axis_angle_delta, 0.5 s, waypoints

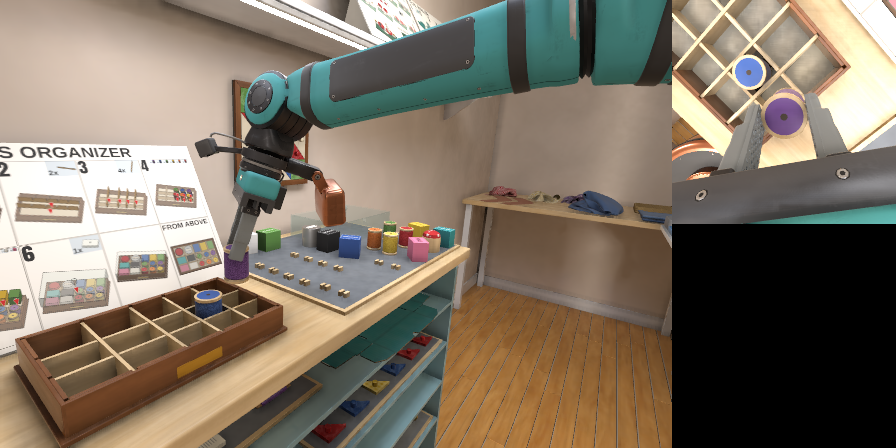R 658 -110 970, 25 19 -95, 61 -79 0, 37. Camera 365 355 1136, 27 -94 -22, -96 -28 4

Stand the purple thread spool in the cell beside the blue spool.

position: -0.3 1.3 -1.6; rotation: 0.02 0.31 0.95 0.6; gripper: 3.3
